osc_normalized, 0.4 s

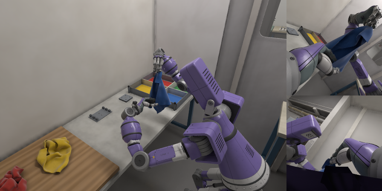R 488 -48 1296, -38 68 -62, -31 54 78, 0, tips 18 40 126, 21 54 127, 4 46 125, -12 47 122. L 464 24 1096, -69 -71 -13, -72 70 0, 23, tips 16 -28 124, 21 -66 125, 4 -66 125, -12 -67 121. Base. Camera -76 853 1760, 52 -67 -52, -80 -60 -2

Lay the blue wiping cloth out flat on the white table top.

[0.000, 0.000, 0.000, 0.000, 0.000, 0.000, 1.00, 0.000, 0.000, 0.000, 0.000, 0.000, 0.000, 0.000, 0.000, 0.000, 0.000, 0.000, 0.000, -0.003, -0.008, 0.000, 0.000, 0.000, 0.000, 0.72, 0.001, -0.028, 0.000, 0.000, 0.029, -0.002, 0.000, 0.013, 0.002, 0.000, 0.013, 0.000, 0.000, 0.000, 0.000]
